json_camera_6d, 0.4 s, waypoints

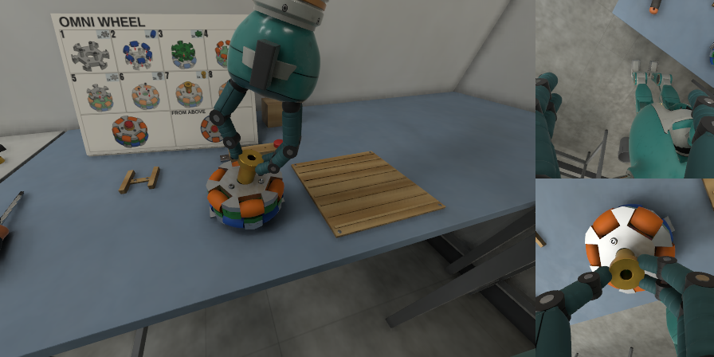R -24 -32 249, -26 70 67, 93 37 -2, 24, tips 0 -21 145, 12 20 146, -12 20 146. L -349 -105 -192, 0 76 65, 70 -47 54, 126, tips 0 75 145, 12 -74 147, -12 -74 147. Base. Head -46 41. Camera 246, 0 -76 -65
{"right": {"position": [-0.024, -0.032, 0.249], "rotation": [0.258, -0.616, 0.744, 0.931, 0.366, -0.020], "gripper": 0.024, "thumb": [0.000, -0.021, 0.145], "index": [0.012, 0.020, 0.146], "middle": [-0.012, 0.020, 0.146]}, "left": {"position": [-0.349, -0.105, -0.192], "rotation": [-0.714, -0.456, 0.531, 0.700, -0.466, 0.542], "gripper": 0.126, "thumb": [0.000, 0.075, 0.145], "index": [0.012, -0.074, 0.147], "middle": [-0.012, -0.074, 0.147]}, "base": [0.000, 0.000, 0.000], "head": [-0.795, 0.710]}

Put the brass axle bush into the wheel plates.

{"right": {"position": [-0.025, -0.031, 0.250], "rotation": [0.259, -0.612, 0.747, 0.947, 0.315, -0.070], "gripper": 0.010, "thumb": [0.000, -0.006, 0.139], "index": [0.012, 0.008, 0.142], "middle": [-0.012, 0.008, 0.142]}, "left": {"position": [-0.349, -0.105, -0.192], "rotation": [-0.714, -0.456, 0.531, 0.700, -0.466, 0.542], "gripper": 0.126, "thumb": [0.000, 0.075, 0.145], "index": [0.012, -0.074, 0.147], "middle": [-0.012, -0.074, 0.147]}, "base": [0.000, 0.000, 0.000], "head": [-0.794, 0.708]}
